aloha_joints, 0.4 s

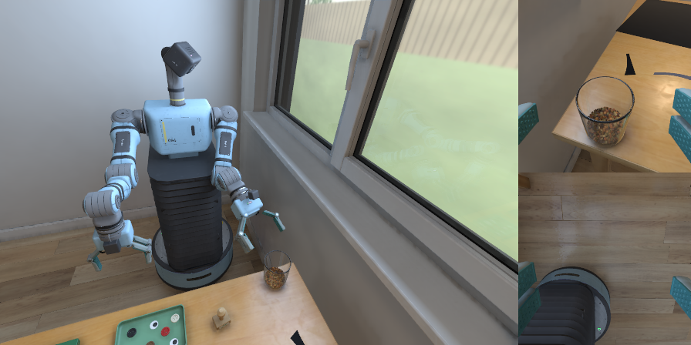R joints 68 0 46 0 -114 0, 552 -213 788, 0 0 -100, 0 -100 0, 120. L joints 46 -14 83 -34 -70 -162, 656 195 874, 83 30 -47, 34 -94 0, 119. Torso joints 164. Camera 1079 -21 1411, -78 32 -54, 33 94 7
[0.799, -0.252, 1.448, -0.588, -1.226, -2.824, 0.99, 1.183, 0.001, 0.804, 0.001, -1.986, -0.001, 1.00, 0.164]

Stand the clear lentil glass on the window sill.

[0.802, -0.252, 1.454, -0.587, -1.234, -2.828, 0.99, 1.189, 0.002, 0.798, 0.001, -1.987, -0.001, 1.00, 0.152]
